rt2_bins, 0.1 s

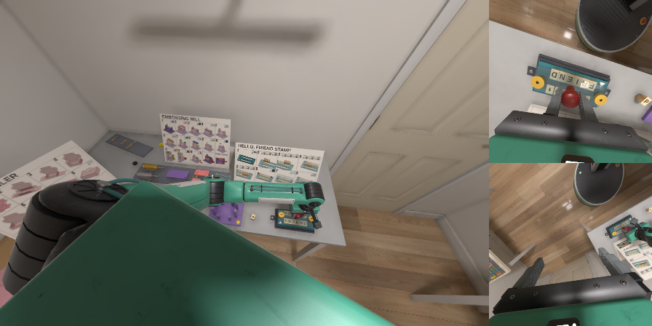R 406 -412 494, 0 0 -100, 0 100 0, 110. L 485 -48 78, 0 1 -100, -47 88 1, 32. Base. Head 29 52. Camera 121 34 827, 54 30 -78, 48 -88 0

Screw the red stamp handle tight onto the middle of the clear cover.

0 128 128 128 128 128 128 0 128 128 128 128 128 128 202 128 128 128 128 128
